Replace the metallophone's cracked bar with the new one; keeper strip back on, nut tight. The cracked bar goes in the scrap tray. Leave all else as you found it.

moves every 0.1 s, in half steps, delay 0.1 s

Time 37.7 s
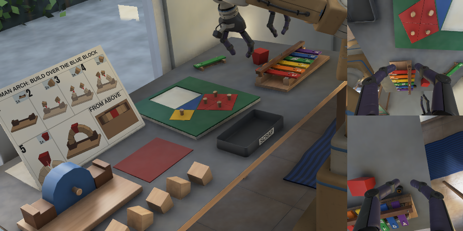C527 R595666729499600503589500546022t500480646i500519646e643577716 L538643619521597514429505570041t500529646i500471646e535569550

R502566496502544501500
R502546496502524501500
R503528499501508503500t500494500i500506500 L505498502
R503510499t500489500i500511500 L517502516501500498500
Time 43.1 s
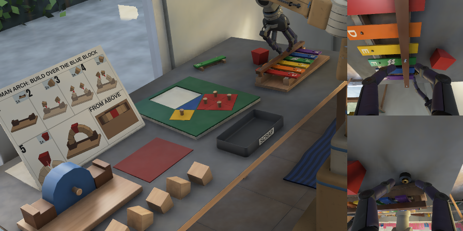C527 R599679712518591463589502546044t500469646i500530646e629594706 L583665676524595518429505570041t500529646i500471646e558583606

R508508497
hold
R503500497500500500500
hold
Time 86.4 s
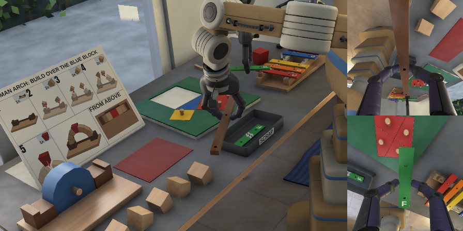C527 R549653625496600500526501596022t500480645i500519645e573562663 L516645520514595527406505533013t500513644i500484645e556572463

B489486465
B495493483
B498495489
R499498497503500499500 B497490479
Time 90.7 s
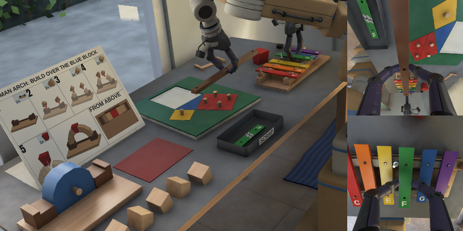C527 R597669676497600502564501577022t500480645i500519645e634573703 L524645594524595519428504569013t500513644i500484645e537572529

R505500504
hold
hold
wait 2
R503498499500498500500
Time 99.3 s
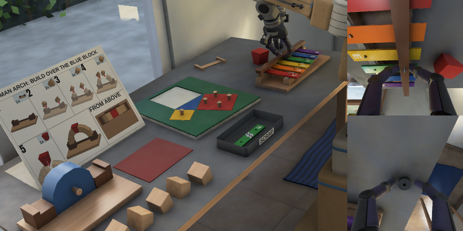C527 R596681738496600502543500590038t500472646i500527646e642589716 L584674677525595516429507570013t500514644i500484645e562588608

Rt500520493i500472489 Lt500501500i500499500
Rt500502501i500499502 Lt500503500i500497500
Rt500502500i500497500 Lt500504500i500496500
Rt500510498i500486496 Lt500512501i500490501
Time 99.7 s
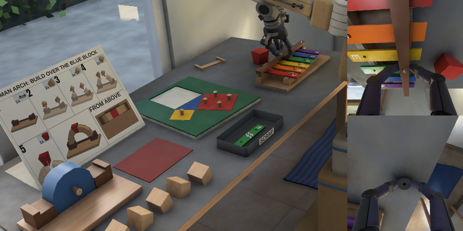C527 R596681738496600502543500590024t500478645i500519645e642589716 L584674677525595516429507570018t500516644i500481645e562588608

Rt500517493i500476489 Lt500514502i500490501
Rt500516494 Lt500515502
Rt500518493i500475489 Lt500512502i500493501
Rt500517494 Lt500509501
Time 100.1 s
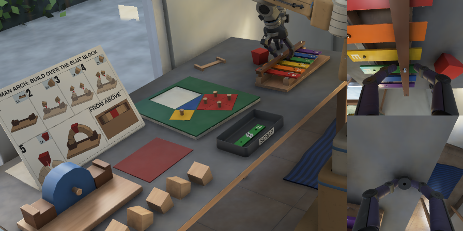C527 R596681737496600502543500590022t500479645i500518645e642589716 L584674677525595516429507570041t500531646i500473646e562588608

L500498496i500497501
R501486498 L500484496t500491498i500511498
R503472499 L500466496t500481496i500522494
R502452496 L502442495t500476494i500529490
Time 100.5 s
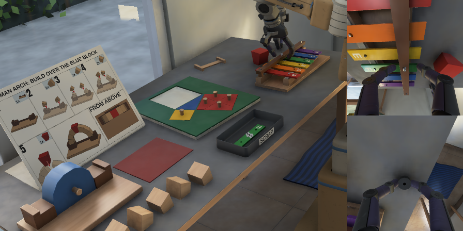C527 R596678738496600502543500590022t500479645i500517645e642587716 L584671677525595516429507570030t500527645i500480645e561586608

R500442496 L505430493t500502501i500492502
R500458496 L502450495
Lt500513504
L499496497
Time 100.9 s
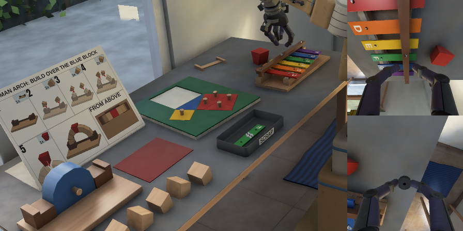C527 R595670737496600502543500590022t500479645i500517645e643582716 L584661677525595517429507570032t500526645i500477646e562580607

hold
hold
hold
R503476497500494500500 L496480489t500501500i500499500
R502456495500484500500 L485464480t500505500i500495500
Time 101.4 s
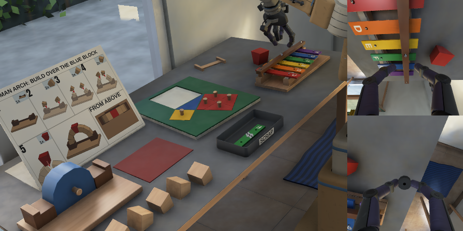C527 R595670738496600502543500591022t500479645i500517645e643581716 L584661677525595516429507570040t500528646i500472646e561579606

R499438478500470500500 L466464454e466472463
R495430456500458500500 L449472427t500505500i500494500e443474440
R490446430501456498500 L443476411t500505500i500495500
R483466409501458498500 L445478408t500506500i500494500
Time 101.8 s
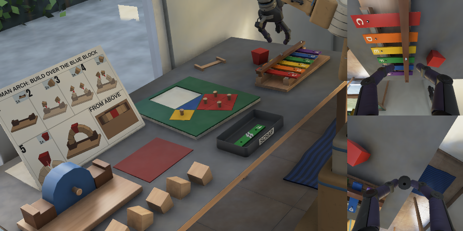C527 R594659734496600501523500597022t500479645i500517645e645573714 L577655668525595517429506570049t500533646i500468646e554575597

R483482401498460499500 L447482411t500506500i500494500
R485490400498462499500 L449482414t500505500i500494500
R487498400498462499500 L448484416t500506500i500493500
R488504398498462499500 L446486415t500505500
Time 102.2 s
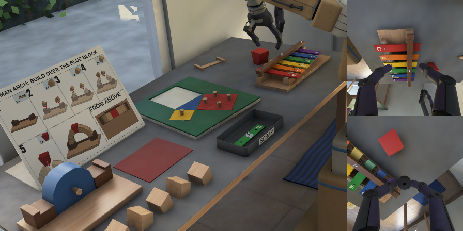C527 R590654713496600500492499600022t500479645i500517645e643567709 L565651649525595517429506570062t500540646i500461646e541572579

R487502400498464499500 L444486414t500507500i500493500e480490421
R489500401498464499500 L442484413
R491504402500462500500 L441482415t500507500i500492500
R492510414500464500500 L445482421i500495500
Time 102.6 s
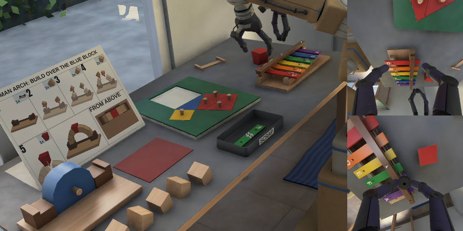C527 R586655691497600499464500593022t500479645i500517645e637566701 L552648630525595517429506570076t500547646i500454647e536570559

R496520446497470501500 L461488439t500505500i500494500
R500526480497480501500 L476494461
R503518497498490499500 L489496480
Li500499500
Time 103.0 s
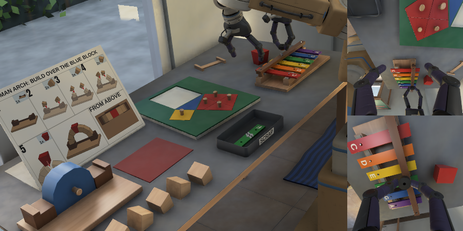C527 R584660678498600498443500583022t500479645i500517645e631568696 L542646616526595517429507570089t500553646i500448647e535571545

R503498499499500502500
hold
R504498502
hold
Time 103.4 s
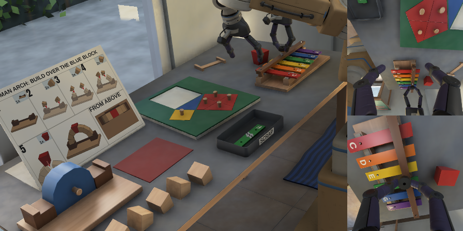C527 R584660678497600498443500582022t500479645i500517645e632568696 L542645615525595517429507570089t500553646i500447647e535570545

hold
R504498502 L504498502
R505498504 L505498504
hold
hold
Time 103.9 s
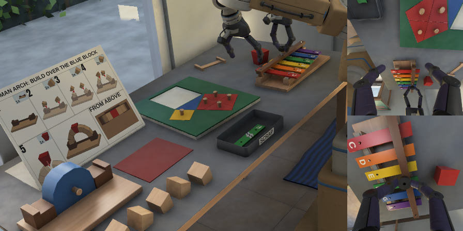C527 R584661679497600498443500582022t500479645i500517645e632568696 L542646616525595516429507570089t500553646i500447647e535571546

R502498501
hold
R502500501
R502504505
R501508507
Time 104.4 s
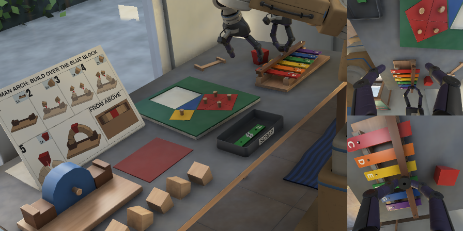C527 R584661679497600498443500582022t500479645i500517645e632568696 L542646616525595516429507570089t500553646i500447647e535571546

hold
R502498501
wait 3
R502500501
R501502503
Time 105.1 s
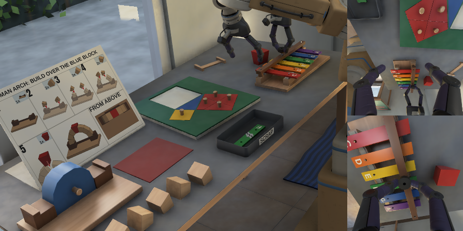C527 R584662680497600498443500582022t500479645i500517645e631569697 L542646616525595517429507570089t500553646i500447647e535570546

R503506503
R504508502
hold
hold
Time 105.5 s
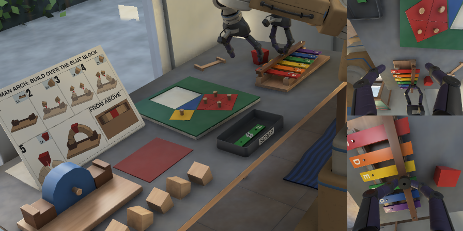C527 R584664680497600497443500582022t500479645i500517645e631570697 L542646616525595517429507570089t500553646i500447647e535570546

R503500503
hold
R503500503502502501500
R503500503502514501500
R501500503500534500500
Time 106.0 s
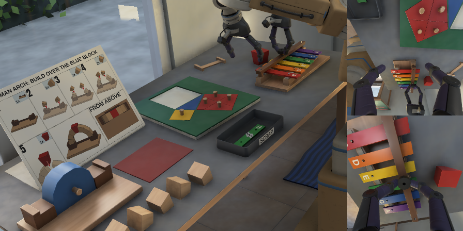C527 R584664680497600498444500583022t500479645i500517645e631570697 L542646616525595517429507570089t500553646i500447647e535570546

R501500503500566500500 L502496501
R501500503500594500500i500477490
R501500503502608501500
R501500503502612501500
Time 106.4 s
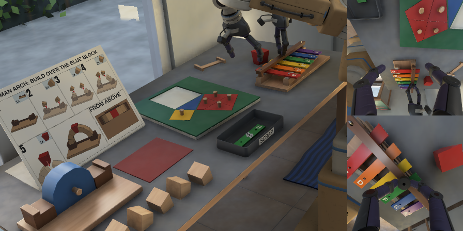C527 R585664680497600499495501600022t500478645i500517645e631573698 L542645616525595516429507570089t500553646i500447647e535570546

R501500503502614501500
R499500502500612500500t500519492e496506498
R498500504500612500500e496498494
R498500504502612501500e497502497
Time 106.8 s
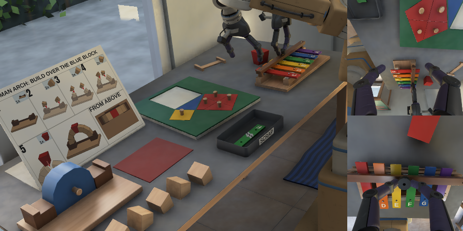C527 R587664679498600502571501570022t500479645i500517645e630576700 L542645616525595517429507570089t500553646i500447647e535570546

R500500504502614501500e498504499
R502500505502610501500
R501500507502612501500t500517494i500475489e498502499
R501498507500614500500
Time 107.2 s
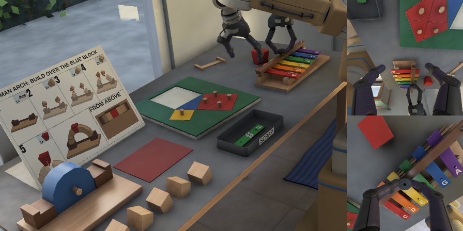C527 R587664677500600503599500484021t500480644i500519645e630577700 L542645616525595517429507570089t500553646i500447647e535570546

R501498507500614500500e497502497
R501500507502612501500e499498497
R504500506502614501500e499498497
R504500506500612500500
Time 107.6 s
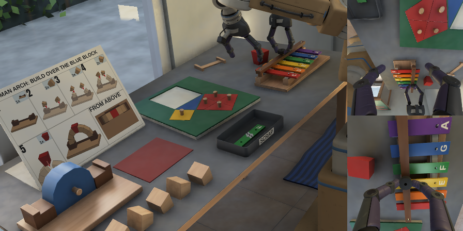C527 R585664676503600502562500422022t500481645i500520645e630577700 L542645616525595516429507570089t500553646i500447647e535570546

R504498506500610500500e498504499
R504498506502610501500e500494496
R505500504503612499500t500514494e499498497
R505500504500610500500e498502499
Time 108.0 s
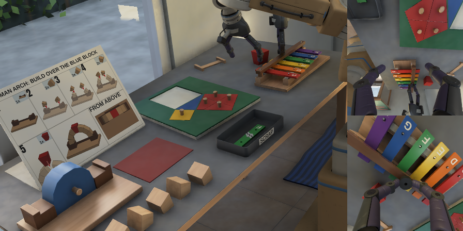C527 R584664676503600500485500401022t500482645i500520646e631577701 L542645616525595517429507570089t500553646i500447647e535570546

R505500504500614500500e496506498
R505500504500614500500e499498497
R505500504500612500500
R505500504501610498500i500472487e495504496
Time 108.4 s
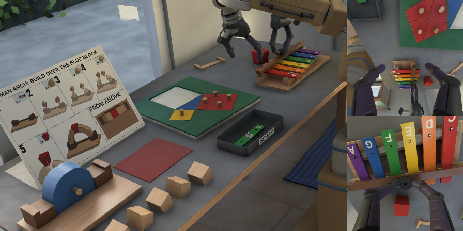C527 R582664677501600496411500455022t500481645i500520645e631577701 L542645616525595517429507570089t500553646i500447647e535570546

R503498503501612498500
R503498503502606501500t500511496i500478492e496512500
R505496504502564501500t500504498i500493498
R505492504500514500500t500500499i500502501e500492496
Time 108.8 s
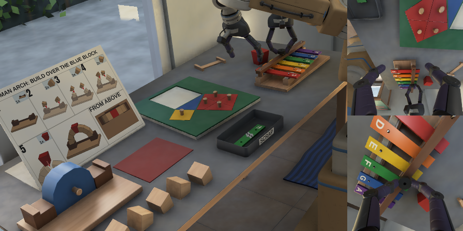C527 R582664679499600496402500521022t500480645i500519645e630578701 L542645616525595516429507570089t500553646i500447647e535570546

R505494504500456500500t500498499i500504500e501482492
R504494502500412500500t500497500i500506500
R503496499500394500500t500494501i500508500
R502498501500390500500t500494501
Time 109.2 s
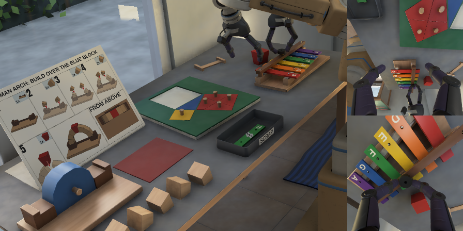C527 R582663678501600497405500468032t500476645i500525646e631574699 L542645616525595516429507570089t500553646i500447647e535570546

R504498502500388500500i500504501e501478487
R504498502500388500500
R504498500500390500500
R503498499500390500500
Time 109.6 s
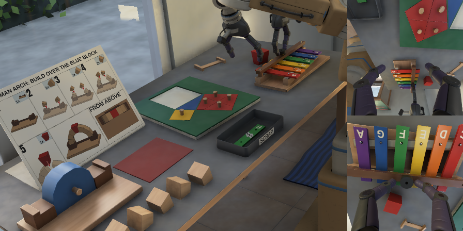C527 R583664677504600499460500408040t500472645i500529647e631570697 L542645616525595516429507570089t500553646i500447647e535570546

R503498499500390500500e498480479
R503496499499392502500
R504496500499390502500
R504496502500388500500e497500497
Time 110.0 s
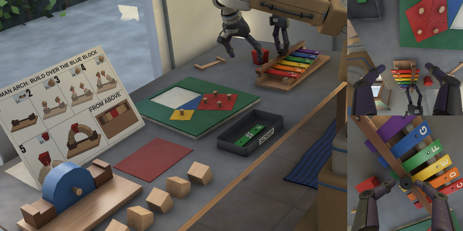C527 R585663676503600501532500405040t500472646i500529647e631566694 L542645616525595516429507570089t500553646i500447647e535570546

R502496501500390500500e496506500
R503498499500390500500e496506498
R503498499500390500500e496506498
R503498499500388500500e496504498
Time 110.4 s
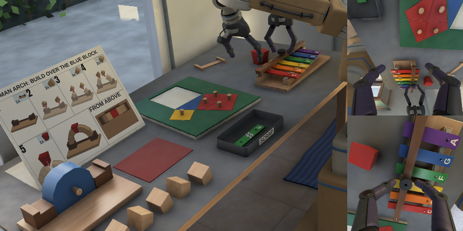C527 R587663677501600503595500470040t500472646i500529647e631566693 L542646616525595516429507570089t500553646i500447647e535570546

R504498500500388500500
R504498500500388500500e497502497
R502496501499390502500e498508504
R502498501499392502500e497506501
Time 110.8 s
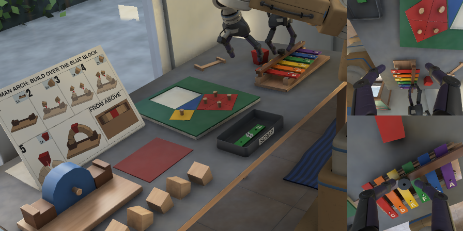C527 R587663679498600503586500552040t500472646i500529647e631565693 L542646616525595517429507570089t500553646i500447647e535570546

R502498501500392500500e496504498
R502498501500392500500e496506500
R503500499500388500500
R504498500500390500500e498502499
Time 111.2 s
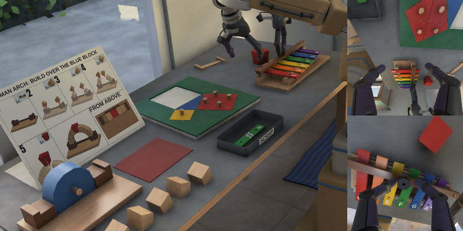C527 R585664681497600501520500598040t500472646i500529647e631565692 L542645616525595516429507570089t500553646i500447647e535570546

R504498500499390502500
R502498501499398502500
R502496501500436500500
hold
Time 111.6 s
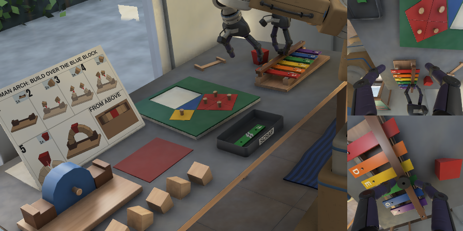C527 R584664681497600498455500589040t500472646i500529647e631564692 L542645616525595516429507570089t500553646i500447647e535570546

R502498501500498500500
hold
R503498499500498500500t500504501i500495500
R504502495499490502500t500505499i500490498
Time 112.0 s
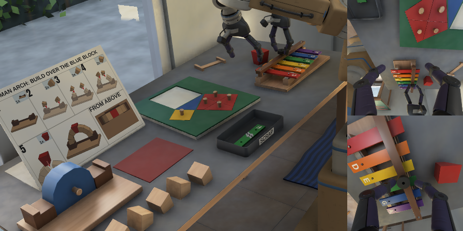C527 R584664681497600498452500588040t500472646i500529647e631563691 L542645616525595516429507570089t500553646i500447647e535570546

R504504491499482502500t500503500i500496500
Rt500509497i500487496
R503498497500496500500t500500501i500502501
hold
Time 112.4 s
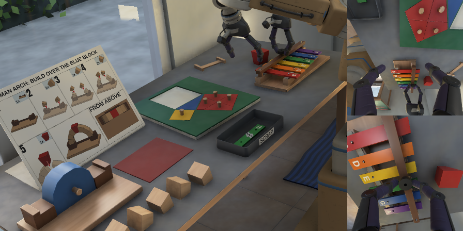C527 R584664680497600498444500583025t500479644i500521646e631563690 L542645616525595516429507570089t500553646i500447647e535570546

Rt500501500i500495499
Rt500513495i500479492
Rt500523490i500466484
Rt500523490i500464481
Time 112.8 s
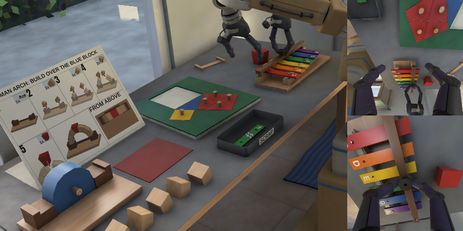C527 R584664680497600498444500583023t500481644i500520646e631563690 L542645616525595516429507570089t500553646i500447647e535570546

R503498499500524500500t500523490i500464481
R503496499500568500500
R504496502500600500500
R504498502499610502500
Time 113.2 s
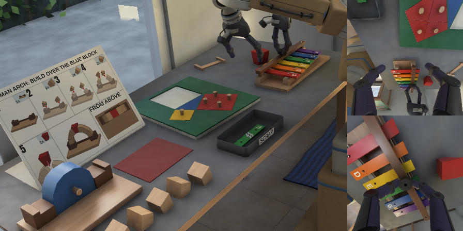C527 R584665680497600499475500597021t500482644i500520645e631565692 L542645616525595517429507570089t500553646i500447647e535570546

R504498502499612502500
R504498500500610500500
R504498500500612500500
R506496501500608500500
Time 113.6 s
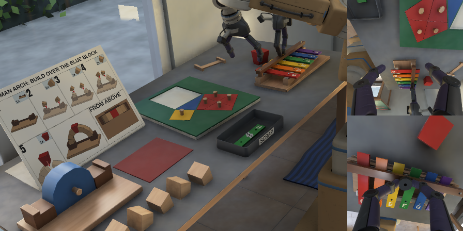C527 R586665679496600502555501584021t500482644i500519645e631570696 L542645616525595517429507570089t500553646i500447647e535570546

R506496501500610500500
R505498498500612500500
R505498498500610500500t500522490i500466483
R503498497498610499500
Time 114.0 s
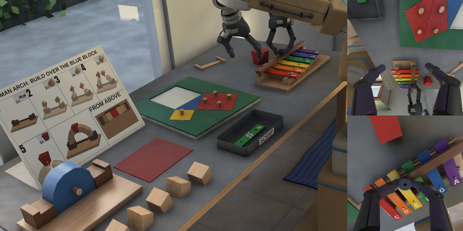C527 R587665677499600504600501505021t500481645i500518645e630576700 L542645616525595516429507570089t500553646i500447647e535570546

R503498497498612499500i500468484e495506496
R503498497500610500500t500521490i500469484
R503498497501608498500t500520491i500470485e496500494
R503498499498608499500i500471486
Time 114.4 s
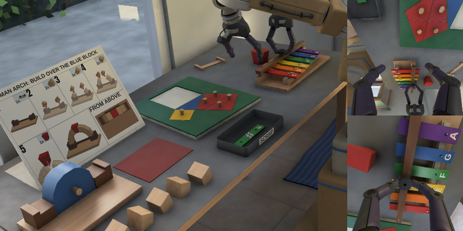C527 R586665676502600503570501429021t500481645i500518646e630577700 L542645616525595517429507570089t500553646i500447647e535570546

R503498499500608500500t500520492e495504496
R504500500500610500500e496498494
R504500500500610500500e499498497
R504500500500612500500e498504499
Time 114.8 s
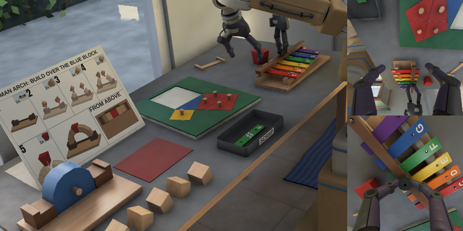C527 R584665675504600501506501400021t500481645i500519646e630577700 L542645616525595517429507570089t500553646i500447647e535570546

R504500500500612500500e498504499
R504500500500608500500e498502499
R504498500500610500500e499506502
R504498500499612502500t500519492i500471487e498504499
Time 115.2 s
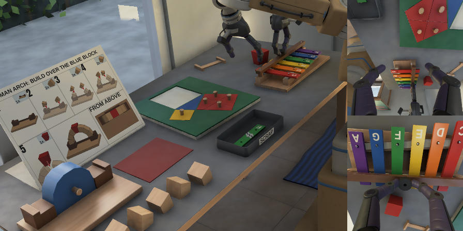C527 R583665677503600498423501437021t500481645i500519646e630577700 L542645616525595517429507570089t500553646i500447647e535570546

R503498499499610502500i500472487e500500500
R503498497500610500500e497500497
R505496498500584500500t500510497i500485495
R505494498t500499500i500499500
